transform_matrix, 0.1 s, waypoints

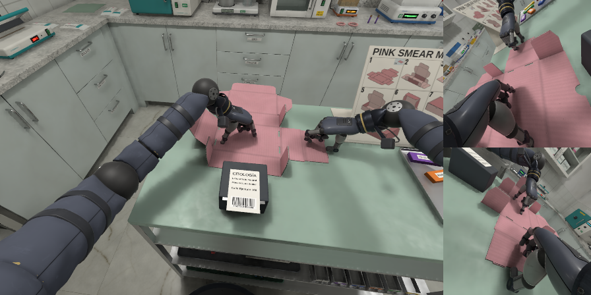R 573 -323 874, 7 19 -98, 33 92 21, 32, tips 15 14 108, 16 79 108, 6 44 74, -10 40 66, -21 39 60. L 605 -62 882, 1 -1 -100, -29 96 -1, 72, tips 15 14 122, 15 -104 124, 6 -44 73, -10 -41 64, -22 -39 58. Base. Head 0 49. Camera 124 0 1380, 66 0 -75, 0 -100 0
right matrix: -0.941 0.329 0.075 0.573 0.338 0.922 0.191 -0.323 -0.006 0.205 -0.979 0.874; gripper: 0.032; thumb: 0.015 0.014 0.108; index: 0.016 0.079 0.108; middle: 0.006 0.044 0.074; ring: -0.010 0.040 0.066; little: -0.021 0.039 0.060
left matrix: -0.958 -0.287 0.012 0.605 -0.287 0.958 -0.005 -0.062 -0.010 -0.009 -1.000 0.882; gripper: 0.072; thumb: 0.015 0.014 0.122; index: 0.015 -0.104 0.124; middle: 0.006 -0.044 0.073; ring: -0.010 -0.041 0.064; little: -0.022 -0.039 0.058
base: 0.000 0.000 0.000
head: 0.002 0.854

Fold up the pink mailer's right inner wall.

right matrix: -0.943 0.325 0.072 0.578 0.333 0.922 0.195 -0.319 -0.003 0.208 -0.978 0.888; gripper: 0.031; thumb: 0.016 0.016 0.107; index: 0.015 0.079 0.108; middle: 0.006 0.044 0.073; little: -0.021 0.039 0.059
left matrix: -0.956 -0.293 0.000 0.607 -0.293 0.956 0.004 -0.060 -0.001 0.004 -1.000 0.867; gripper: 0.057; thumb: 0.015 0.010 0.124; index: 0.015 -0.102 0.125; middle: 0.006 -0.044 0.072; little: -0.021 -0.039 0.057
base: 0.000 0.000 0.001
head: 0.003 0.852
